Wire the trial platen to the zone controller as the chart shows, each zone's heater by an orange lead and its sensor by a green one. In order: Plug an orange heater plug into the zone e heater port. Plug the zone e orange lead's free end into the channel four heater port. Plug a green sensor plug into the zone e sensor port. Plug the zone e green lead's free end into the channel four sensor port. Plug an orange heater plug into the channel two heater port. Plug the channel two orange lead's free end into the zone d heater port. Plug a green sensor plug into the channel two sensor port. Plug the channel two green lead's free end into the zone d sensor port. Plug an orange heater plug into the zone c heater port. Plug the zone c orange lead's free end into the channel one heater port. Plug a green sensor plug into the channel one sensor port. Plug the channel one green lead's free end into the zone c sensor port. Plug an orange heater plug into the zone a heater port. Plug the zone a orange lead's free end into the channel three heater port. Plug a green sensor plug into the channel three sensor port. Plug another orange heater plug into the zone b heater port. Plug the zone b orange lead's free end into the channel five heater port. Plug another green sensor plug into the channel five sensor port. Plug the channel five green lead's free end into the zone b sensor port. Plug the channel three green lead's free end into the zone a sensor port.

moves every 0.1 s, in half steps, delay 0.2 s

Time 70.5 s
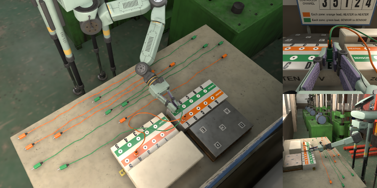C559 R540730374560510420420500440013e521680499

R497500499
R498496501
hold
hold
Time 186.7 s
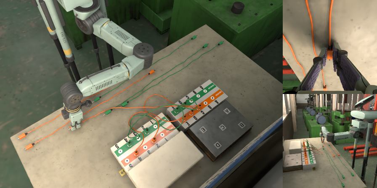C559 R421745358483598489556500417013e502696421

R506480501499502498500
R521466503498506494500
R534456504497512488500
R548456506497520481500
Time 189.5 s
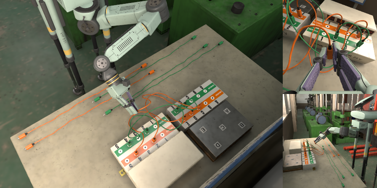C559 R493722366557556440438482424013e519668466

R518500498487516470500e511528519
R518500498486516468500
R519502497487514470500
R531508489490512475500
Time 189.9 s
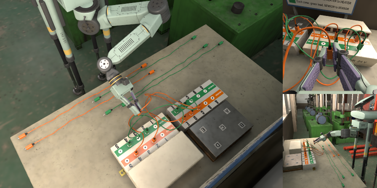C559 R497722365560536428426491434013e521672470

R543514478494510480500
R547512466
R544508458498502497500
R542504455
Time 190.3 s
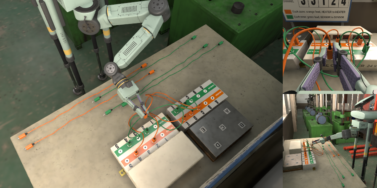C559 R504723362559521422420500440013e522674473

R542502455
R540500456
R539498457
R536498464
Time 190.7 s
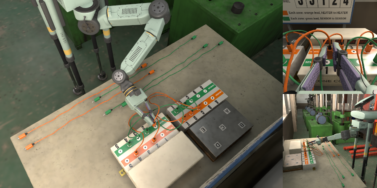C559 R513724352559520422420500440013e522676471

R530498473
R520500484
R513500491
hold
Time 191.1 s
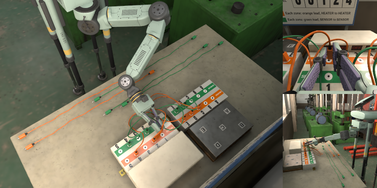C559 R520724345558520422420500440013e522677468

R502500499
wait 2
R502502499
R503506498
R502508499
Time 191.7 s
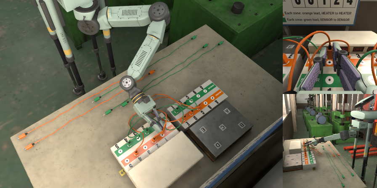C559 R521724344558521421420500440013e522677468

R500510500
R500510500
R502510499e498498494
R500508500501500502500e499496496
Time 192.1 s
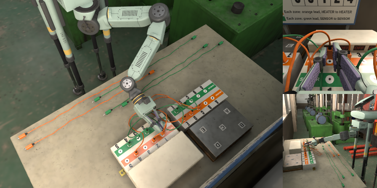C559 R522726344558521421420500440013e522679468

R500506500
hold
hold
hold
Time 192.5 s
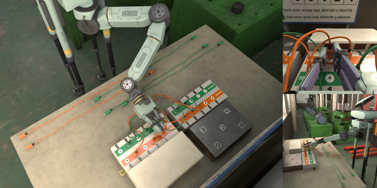C559 R522727344558521421420500440013e522679467

R501506502
R501508502
R501512502
R501514502504498502500
R500516500
R500518500
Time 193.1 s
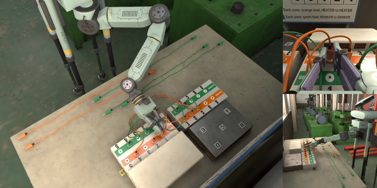C559 R522728344558520421420500441013e522680467

R500520500505500504500
R501520502
R501516502
hold
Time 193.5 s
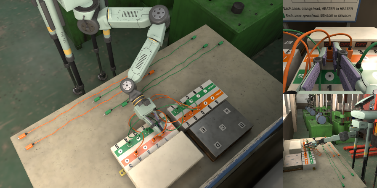C559 R522729344559521422420500440013e522680466

hold
R501510502503500501500
R499504503500500500500
R499498503
R499494503
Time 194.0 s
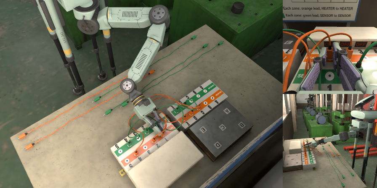C559 R522729344559521422420500440013e522681466

R499492503
hold
hold
R499494503499500498514
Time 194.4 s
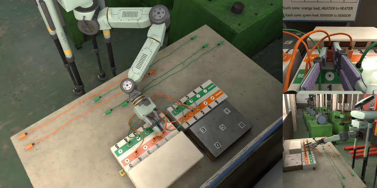C559 R522729344558522422420500440013e522680467

R499496503499500498508
hold
hold
hold
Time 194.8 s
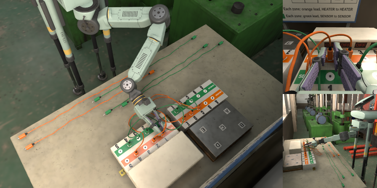C559 R522729345558521422420500440021e522680467

hold
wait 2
R494498506
R488496515
R479492526
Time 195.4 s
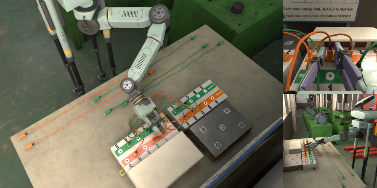C559 R522729345559521422420500440021e522680467

R473484535
R471476539
R473470535
R481474525
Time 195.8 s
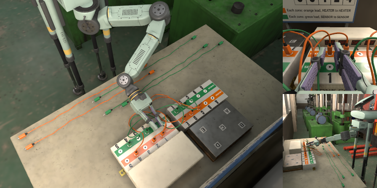C559 R517726351558521422420500440021e522678470

R489482512
R496492505
hold
hold
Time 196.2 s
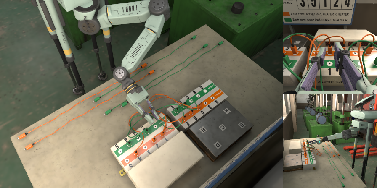C559 R513722355558521422420500440021e522674474

hold
R496496505
R492492513502498503500
R487490521502494511500e494480506
R484488523505488518500e492478503
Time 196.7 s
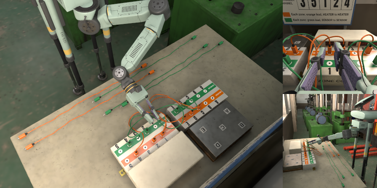C559 R513721356559521422420500440021e522674474

R485492520507484524500e494482499
R488494518507482529500e495488496
R490498514506480530500e497490492
R490500514507480532500e498494489
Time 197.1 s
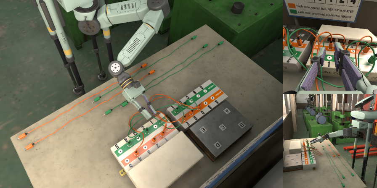C559 R510719361561533428426491433021e520670475

R491500511508480530500
R491502511507480529500
R491504511507480529500
R491502511508480530500
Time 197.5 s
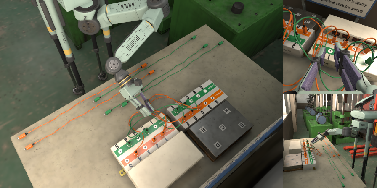C559 R508719364562550439440480423021e520668474

R491502511507480532500
R491504511508480530500
R489504512508480530500
R487504513507480529500
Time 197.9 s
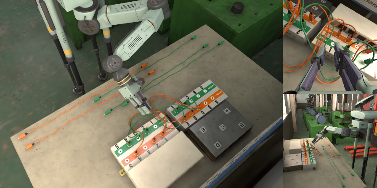C559 R505720366557566451458473414021e520670471

R487504513507478529500
R487504513507478529500
R486504515507478529500
R485506517506478530500e501508497
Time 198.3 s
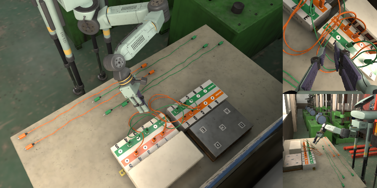C559 R503720369547580463478471407021e521672469

R482508520505478528500
R478508522503476527500
R474508525505474525500
R470508527505474525500
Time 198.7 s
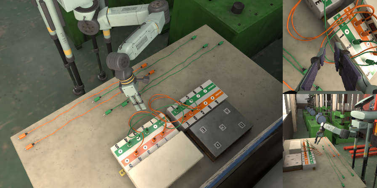C559 R499722373534590473499472404021e521674468

R470508527503474527500
R473508528503474527500
R473508528505474525500
R475508524505474525500e504512509
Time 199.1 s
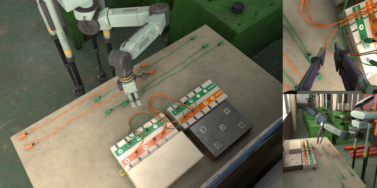C559 R493723378521596481523476406021e522678469

R476508521505474525500
R477510520505476525500
R477512520506476527500
R477514520506476527500
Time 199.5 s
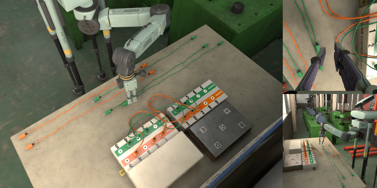C559 R487725384506599487544486411021e523681471

R481520518505480521500
R482526517504484517500
R490526509502492511500
R493522504
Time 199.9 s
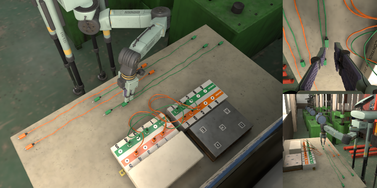C559 R483729388491599490559498420021e524687474

R498514501
hold
hold
hold
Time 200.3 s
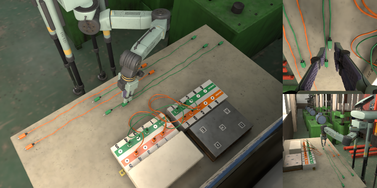C559 R482733389487599490561500421021e524691476

R501506502e499494503
R501514502
R500526500
R499536498
R498542501
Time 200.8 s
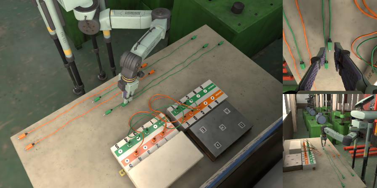C559 R482734389488599491561500421021e525691476

R498542501
R498532501
R500520500
R500508500
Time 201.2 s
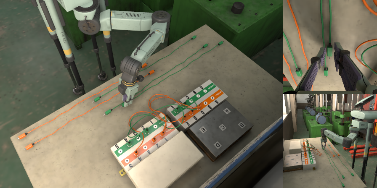C559 R482743389487599491561500421021e525696477

hold
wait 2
R499502498
hold
R499502498
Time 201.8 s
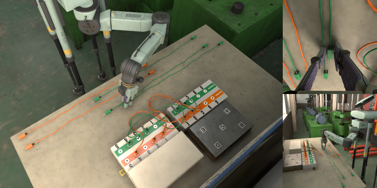C559 R482745389488599490561500421021e525697477

hold
hold
R500500500500500500479
hold
hold
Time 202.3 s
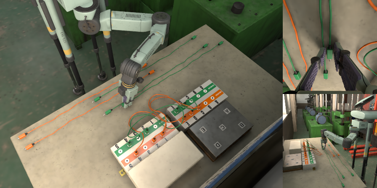C559 R481745388488599490561500421021e525698476

hold
hold
hold
hold
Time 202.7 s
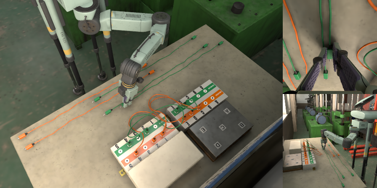C559 R481745388488599490561500421014e525698476

hold
R502492499
R503480498501500497500
R507466493499506491500e499466488
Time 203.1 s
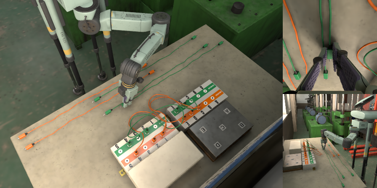C559 R481745388488599490561500421013e525698476

R513458487497512485500e498456487
R518458483497518478500
R521464481497520473500
R523468480494522470500
